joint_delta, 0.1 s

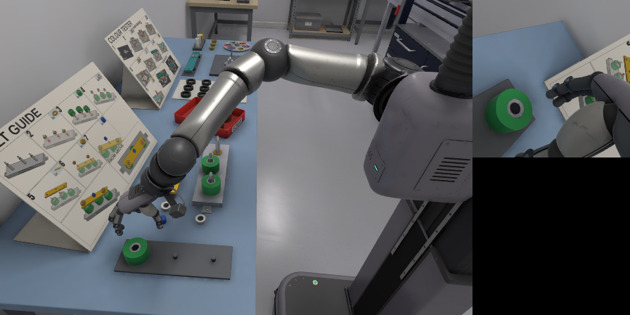R joints 101 5 62 73 72 49 -111, 596 103 879, 0 0 -100, 98 22 -1, 68, tips 12 -1 104, 20 80 106, 6 79 106, -8 34 55. Torso joints 744. Base. Camera 374 466 1396, 5 -77 -64, -100 -9 3

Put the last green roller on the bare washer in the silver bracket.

R460442502406512480458501t500500500i500500500m500500500r500500500
